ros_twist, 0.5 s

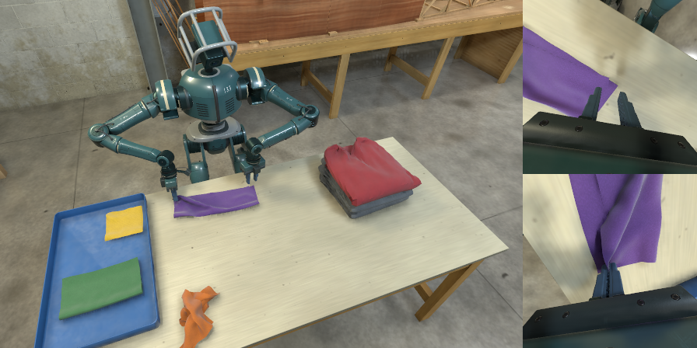R 359 -271 831, 24 -1 -97, 97 -3 24, 2. L 377 94 857, -2 -7 -100, -26 96 -6, 30. Base. Camera 1403 -184 1938, -68 22 -70, 30 95 0

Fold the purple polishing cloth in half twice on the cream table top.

right_twist: {linear: {x: 0.000, y: 0.000, z: 0.000}, angular: {x: 0.00, y: 0.00, z: 0.00}}
right_gripper: {position: 0.004}
left_twist: {linear: {x: 0.006, y: -0.039, z: -0.026}, angular: {x: 0.09, y: -0.05, z: -0.33}}
left_gripper: {position: 0.030}
cmd_vel: {linear: {x: 0.000, y: 0.000}, angular: {z: 0.000}}
